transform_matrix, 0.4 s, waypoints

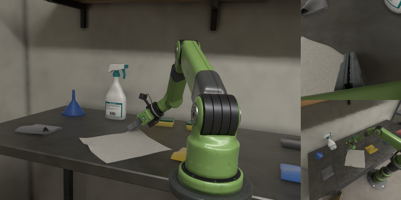R 464 402 15, 0 79 -62, 100 0 0, 2. Camera -559 -68 344, 92 34 -18, 35 -93 4
matrix: 0.001 1.000 -0.004 0.464 0.616 0.002 0.788 0.402 0.788 -0.004 -0.616 0.015; gripper: 0.002

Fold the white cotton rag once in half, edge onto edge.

matrix: 0.001 1.000 0.002 0.490 0.614 -0.002 0.790 0.403 0.790 0.001 -0.614 0.016; gripper: 0.000
